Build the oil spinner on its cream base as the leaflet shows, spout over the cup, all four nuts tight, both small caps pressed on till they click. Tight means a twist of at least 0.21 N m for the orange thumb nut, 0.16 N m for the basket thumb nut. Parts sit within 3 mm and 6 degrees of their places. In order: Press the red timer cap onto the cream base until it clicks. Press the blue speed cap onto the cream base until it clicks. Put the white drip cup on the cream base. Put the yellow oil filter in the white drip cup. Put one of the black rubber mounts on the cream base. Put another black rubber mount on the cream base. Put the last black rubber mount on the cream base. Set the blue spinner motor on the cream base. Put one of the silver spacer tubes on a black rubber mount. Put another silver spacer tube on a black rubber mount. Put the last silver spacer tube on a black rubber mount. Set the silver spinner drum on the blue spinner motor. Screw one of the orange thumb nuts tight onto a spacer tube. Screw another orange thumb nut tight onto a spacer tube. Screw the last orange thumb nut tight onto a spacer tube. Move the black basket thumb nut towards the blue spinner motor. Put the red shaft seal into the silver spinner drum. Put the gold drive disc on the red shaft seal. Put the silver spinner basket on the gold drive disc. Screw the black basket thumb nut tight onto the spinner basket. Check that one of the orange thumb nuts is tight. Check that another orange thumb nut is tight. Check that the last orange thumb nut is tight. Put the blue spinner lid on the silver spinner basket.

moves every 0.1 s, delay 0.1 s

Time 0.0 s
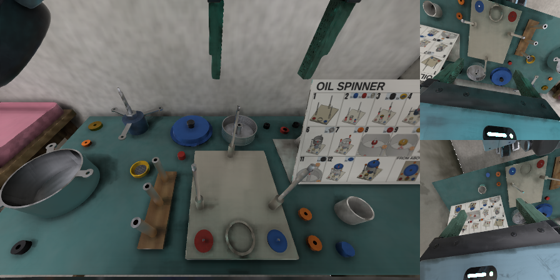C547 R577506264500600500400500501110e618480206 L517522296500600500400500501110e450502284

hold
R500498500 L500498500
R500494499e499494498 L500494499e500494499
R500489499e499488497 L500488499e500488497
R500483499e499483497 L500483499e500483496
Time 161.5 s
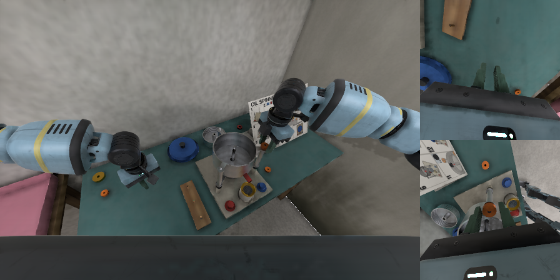C547 R553605332500600501538501408038e614551284 L443629307500600500422499438018e378543281

R500500500500446500500
R500500500501446500500e500497500
R500500500501446499500
R500499500500446499500
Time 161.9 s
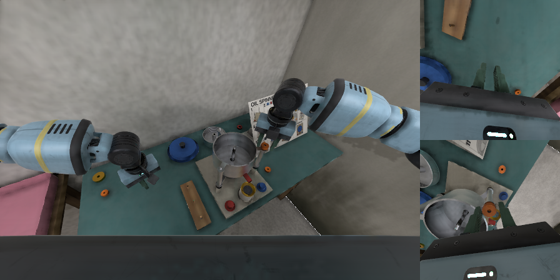C547 R553605332499600501594501465038e614551284 L443629307500600499422499438018e378543281

R499501499500446500500
R499500499500446500500e501497500
R500500500500454500462
R500500500500492500500
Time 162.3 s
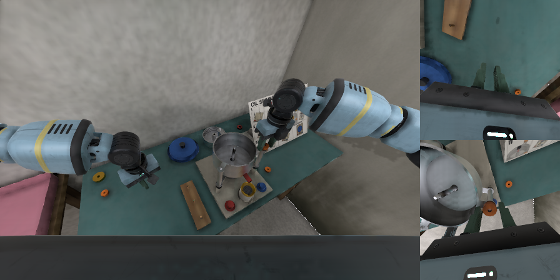C547 R553605332500600501589500545038e614550284 L443629307500600499422499438018e378543281

R501500500500532500500
R500500500500550500500e500500500
R500500500500554500500
R501500501500555501500
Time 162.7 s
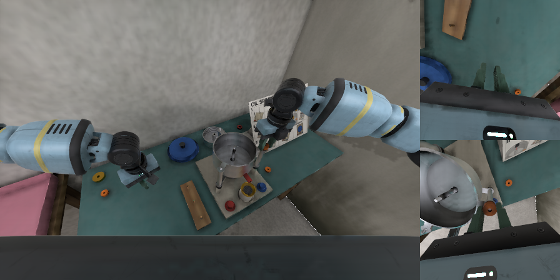C547 R553605332500600501598500521028e614550284 L443629307500600500422500438018e378543281

R501500501500555501500e500500500
R501500501500554500500
R501500500500554500500
R501500500500554501500
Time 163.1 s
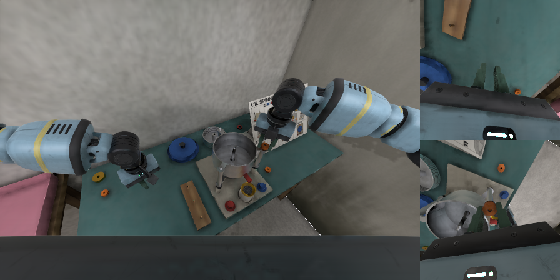C547 R553605332500600501582501442028e614550285 L443629307500600500422500438018e378543281

R502500500500554501500e501500499
R502500500500554500500
R502500500499554500500
R502500499499554500500e500500500
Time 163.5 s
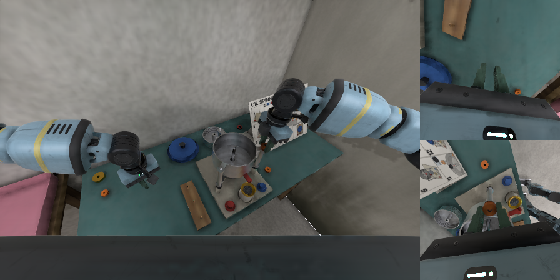C547 R552605332499600501513501401028e614551284 L443629307500600500422500438018e378543281

R502500499499555500500
R502500499499554500500
R502500498499554500500
R502500498499554501500e501500499
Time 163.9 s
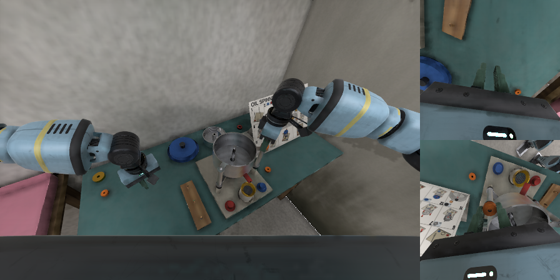C547 R552605332499600501436500423028e614552284 L443629307500600499422499438018e378543281

R502500498499554501500
R501501498499555500500
R501501498499554500500
R501500498499554501500e501500500
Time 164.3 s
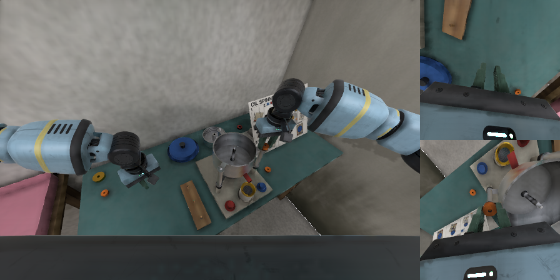C547 R553605332499600501400499495027e614553284 L443629307500600499422499438018e378543281

R501500498499554501500
R500500498499554501500
R500500498499554501500
R500500499500554501500e500500499
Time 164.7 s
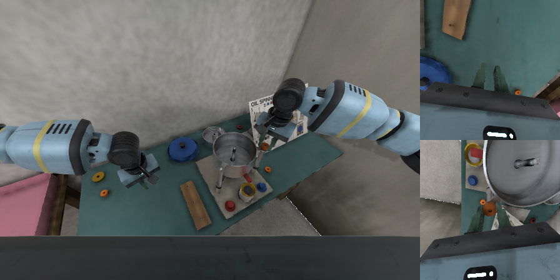C547 R553605332500600501428499569027e614553284 L443629307500600499422500438018e378543280

R500500499500554501500
R500500499499554501500
R500500499499550501500
R500500499500531500500
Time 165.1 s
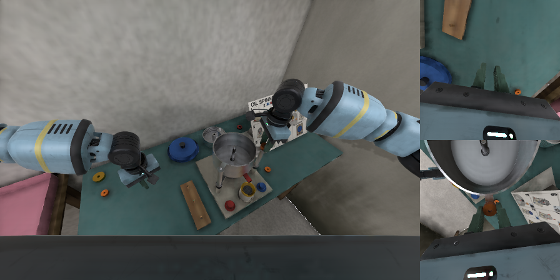C547 R553605332500600501502499600027e614555284 L443629307500600499422499438018e378543281

R500500499500511500500
hold
hold
R500500499499477500515e501496500
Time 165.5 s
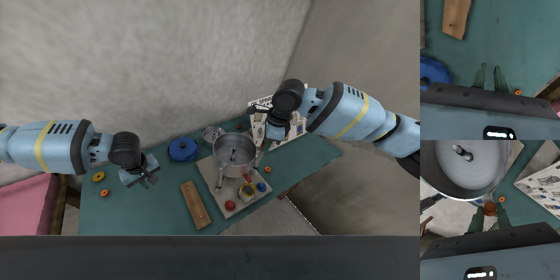C547 R553605332500600501529499596027e614556284 L443629307500600499422499438018e378543281

R500500499500454500510
R500500500500446500500
R501500500500446500500
R500500500500446500500e501495500
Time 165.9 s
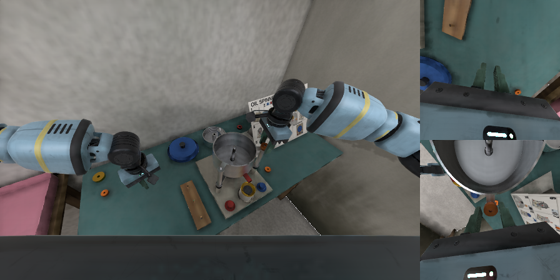C547 R553605332500600501475499597037e614555284 L443629307500600500422500438018e378543281

R500500501500446499500
R500499501501446499500
R500500500500446500500
R500500500500446500500e501497500
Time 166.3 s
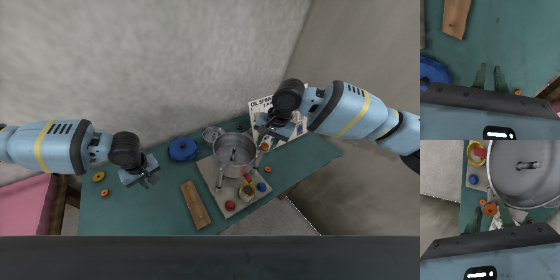C547 R553605332500600501412499548037e614553284 L443629307500600499422500438018e378543281

R500500500500446500500
R500500500501446499500
R500499500501446499500
R500500500500446499500e500496500
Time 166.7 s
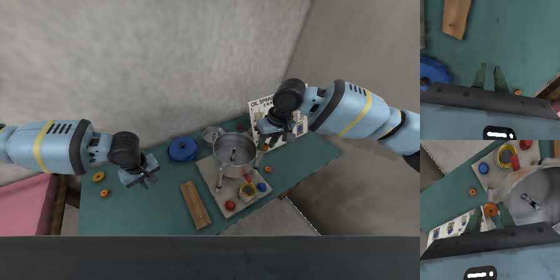C547 R553605332499600501405500468037e614553284 L443629307500600500422500438018e378543281

R500500500500447500500
R500500500500446500500
R501501499500446499500
R500500500500446499500e500496501
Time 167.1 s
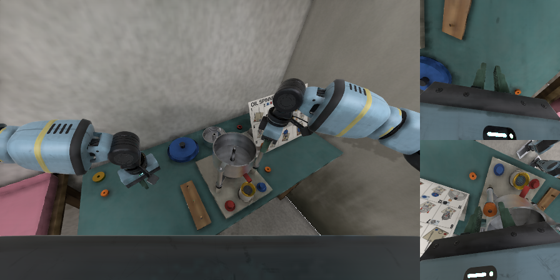C547 R553605332499600501458500409037e614552284 L443629307500600499422499438018e378543281

R499500500500446500500
R500500500501446500500
R500499500501446500500
R500500500500446499500e499496500
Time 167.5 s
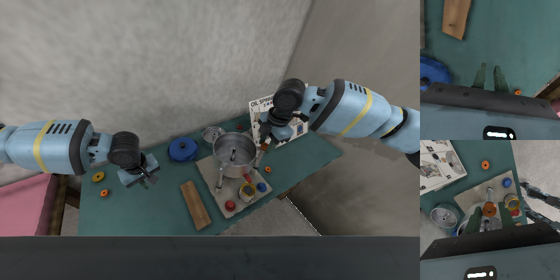C547 R553605332499600501538501408037e614551284 L443629307500600500422500438018e378543281

R500500501500446499500
R500499501501446500500
R500501499500446500500
R500500500500446500500e500497501
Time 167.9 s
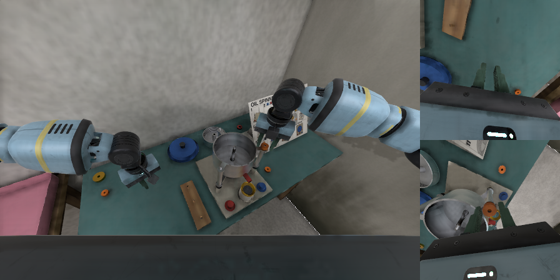C547 R553605332500600501594501466037e614551285 L443630307500600499422499438018e378543281

R500500500500446500500
R500500500501446500500
R500499500501454500463
R500500500500492500500
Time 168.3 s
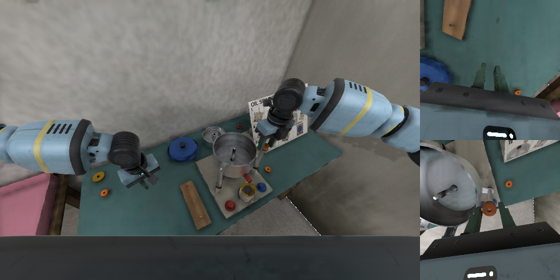C547 R553605332499600501589500545037e614550284 L443629307500600500422500438018e378543281

R500501500500532500500e500498500
R500501501500551500500
R501501501499555500500
R501501501500555500500
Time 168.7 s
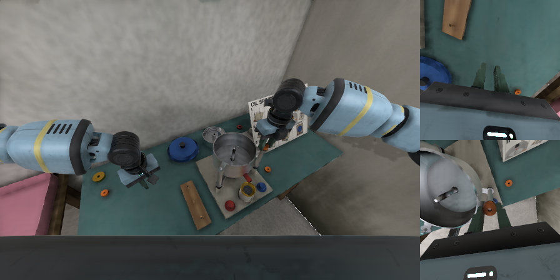C547 R553605332500600501598500521027e614550285 L443629307500600500422500438018e378543281

R501501501500554500500e500500500
R501501501500554501500
R502501501500555501500
R502501501500555501500e501501499
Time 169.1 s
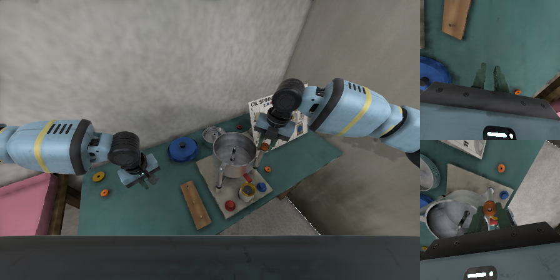C547 R553605332500600501582501442027e614551285 L443629307500600500422500438018e378543281

R502501501500554501500
R502501500500554501500
R502502500500555501500e502501499
R503501499500554501500
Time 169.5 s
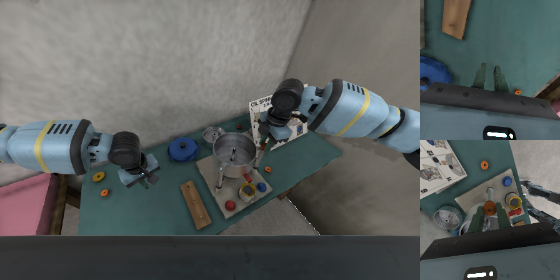C547 R552605332500600501513501401027e614552285 L443629307500600499422500438018e378543281

R503501499500554501500
R503501499500554501500
R503501498499555501500e501501499
R502501498499555500500
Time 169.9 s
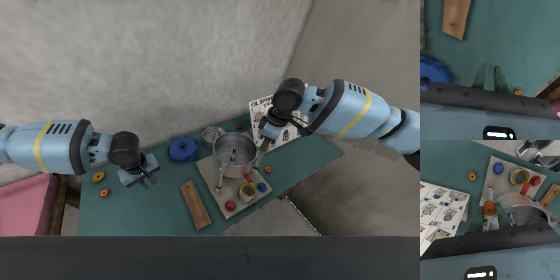C547 R553605332499600501437500423027e614552284 L443629307500600499422500438018e378543280

R502501498499554500500
R502501497499554501500
R501501497499554501500e501501499
R501501497499554501500
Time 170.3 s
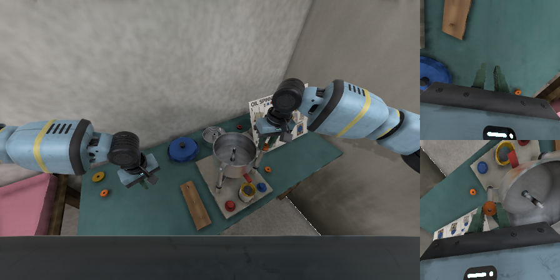C547 R553605332500600502400500494027e614553284 L443629307500600499422500438018e378543280

R501502498499554502500
R501502498499554502500e502502498
R500502498499554502500
R500502498499554502500
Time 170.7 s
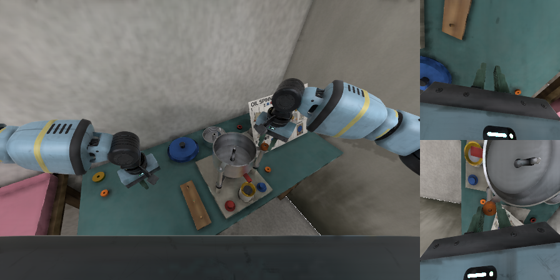C547 R553605332500600501428499569027e614553285 L443629307500600499422499438018e378543281

R500501498500554502500
R500501498500554501500e502502499
R500501498500551501500
R500501499500532501500
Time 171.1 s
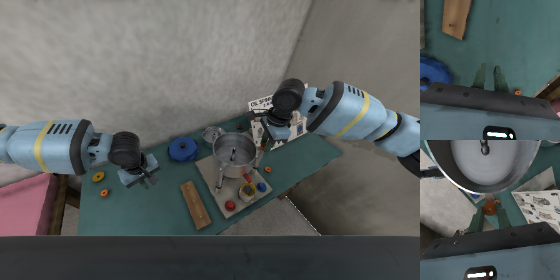C547 R553605332500600501502499600027e614554284 L443629307500600499422499438018e378543281

hold
hold
hold
R500501499500477501515
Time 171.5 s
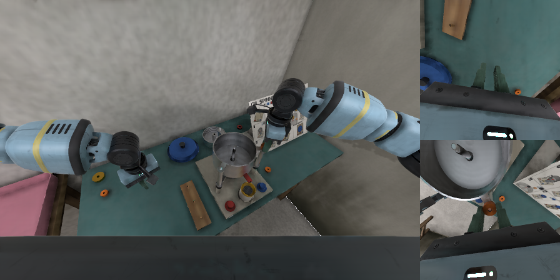C547 R553605332500600501529499596027e614555284 L443629307500600500422500438018e378543281

R500501499500454500511e501497499
R500500500501446500500
R499499501501446500500
R500501500500446500500
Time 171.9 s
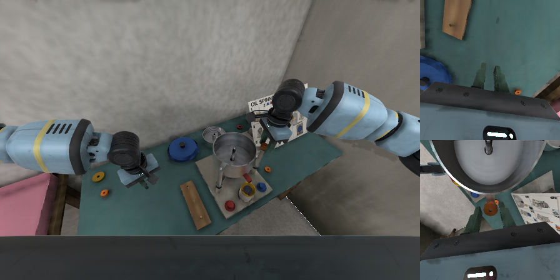C547 R553605332500600501476499597038e614554284 L443629307500600500422500438018e378543281

R500500500500446500500e501496500
R500500500500446500500
R500500500500446499500
R500500500500446499500
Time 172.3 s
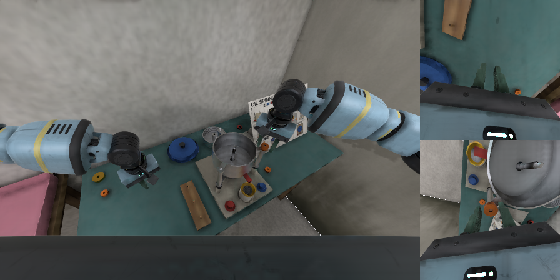C547 R553605332499600501412499548038e614553284 L443629307500600499422499438018e378543281

R500500500500446500500e500496500
R500500500500446500500
R500499501501446499500
R500500500501446499500
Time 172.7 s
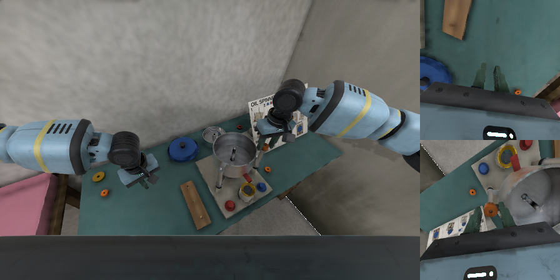C547 R553605332499600501405499468038e614552284 L443629307500600500422500438018e378543281

R500500500500446500500e500497500
R500500500500446500500
R500500500500446499500
R500501500500446499500
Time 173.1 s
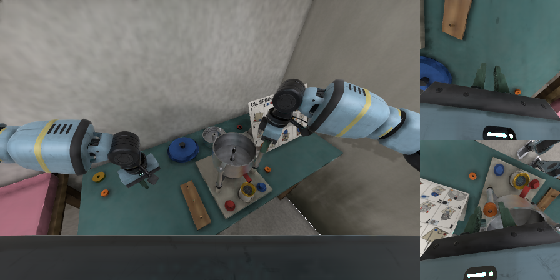C547 R553605332499600501459500409038e614552284 L443629307500600500422500438018e378543281

R500500500501446500500e500496501
R500500500501446500500
R500500500500447499500
R500499500500447499500
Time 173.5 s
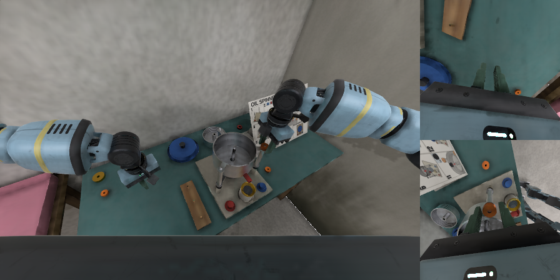C547 R553605332499600501539501408038e614551284 L443629307500600499422499438018e378543281

R500500500500446500500e500497500
R500500500500446500500
R500500500501446500500
R500501500501446500500
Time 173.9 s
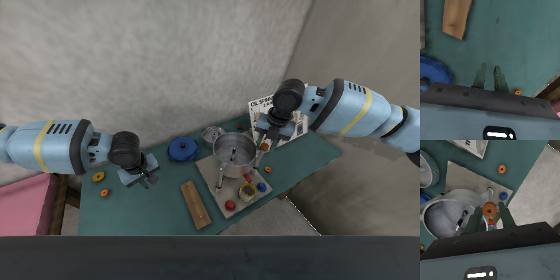C547 R553605332500600500594500465038e614550285 L443629307500600500422500438018e378543281

R500500500500446500500e501497500
R500500500500446499500
R500500500501453499462
R500500500500491500500
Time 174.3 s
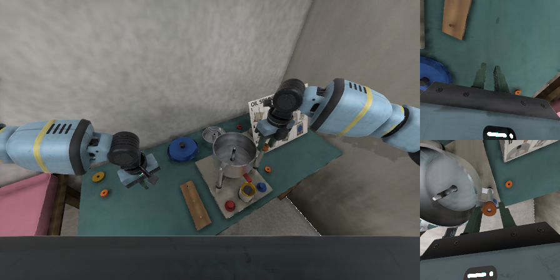C547 R553605332500600501589500545038e614550284 L443629307500600499422499438018e378543281

R500500500500533501500e500499500
R500500501500551501500
R501500501500554501500
R501500501499554500500
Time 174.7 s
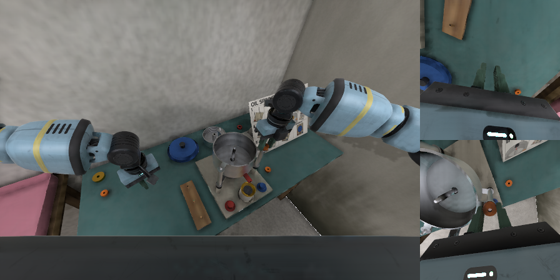C547 R553605332499600501598500520028e614550284 L443629307500600500422500438018e378543281

R501500500499554500500e499499500
R501500500500554501500
R502500500500555501500
R502500500500555501500
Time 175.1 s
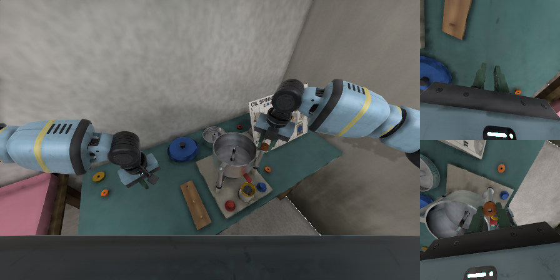C547 R553605332500600501582501442027e614551285 L443629307500600500422500438018e378543281

R502500500500554501500e501500499
R502500500500554501500
R502500500500554501500
R502500499500554501500e502501499
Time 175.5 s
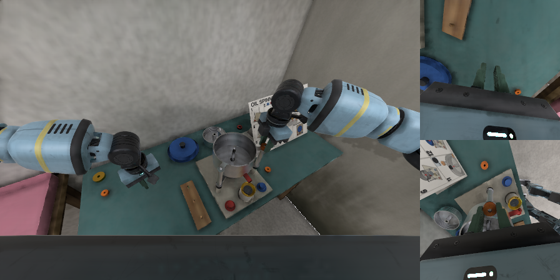C547 R553606332500600501513501401027e614552285 L443629307500600500422500438018e378543281

R502500499500554501500
R502500499500554500500
R502500499500554500500
R502500499499554501500e501500499
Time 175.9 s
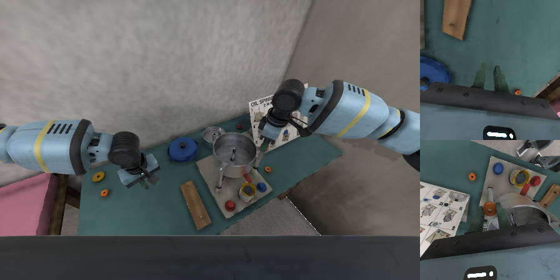C547 R553605332499600501436500423027e614552284 L443629307500600499422500438018e378543281

R502500498499555501500
R502500498499555501500
R502500498499554501500
R501500498499554501500e501500500
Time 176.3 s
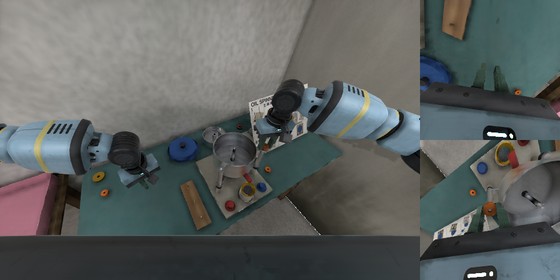C547 R553605332500600501400500495027e614553284 L443629307500600499422500438018e378543281

R501500498499554501500
R501500498499554501500
R501500498499554502500
R501500499500554502500e502501498
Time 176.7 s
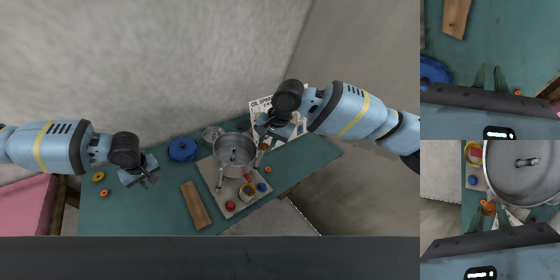C547 R553605332501600501428500570027e614554284 L443629307500600499422500438018e378543280

R501500499500554501500
R501500499500554501500
R500500499500550501500
R500500499500531501500
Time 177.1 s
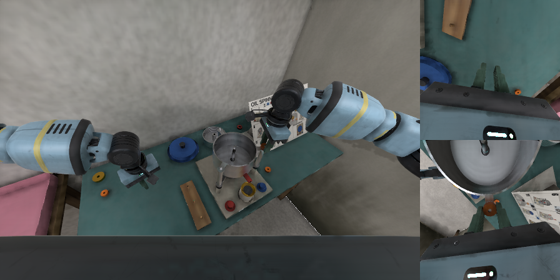C547 R553605332500600501502499600027e614555284 L443629307500600499422500438018e378543281

R500500499500511501500e502498499
hold
hold
R501500500501477500514
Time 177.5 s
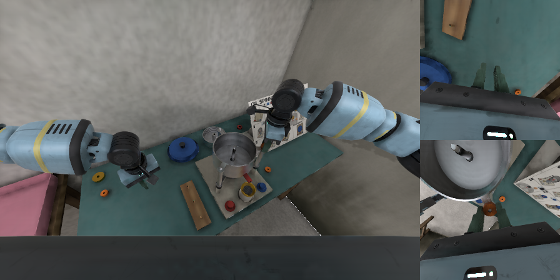C547 R553605332500600500530500595027e614555284 L443629307500600499422499438018e378543281

R501500499501454500511
R500500499500446500500
R499500500500446500500e500496500
R500500501500446500500
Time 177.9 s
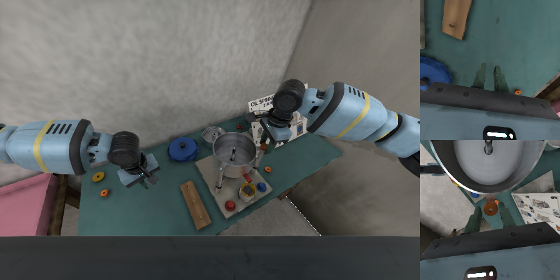C547 R553605332500600501476499597038e614555284 L443629307500600500422500438018e378543281

R501500501500446500500
R500501500500446500500
R500500500501446500500e500496500
R500500500501446499500
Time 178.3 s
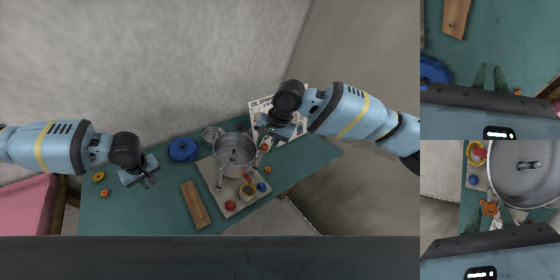C547 R553606332499600501412499548038e614554284 L443629307500600499422499438018e378543281

R499499500500446499500
R499500499500446499500
R500500500500446500500e501496500
R500500500500446500500
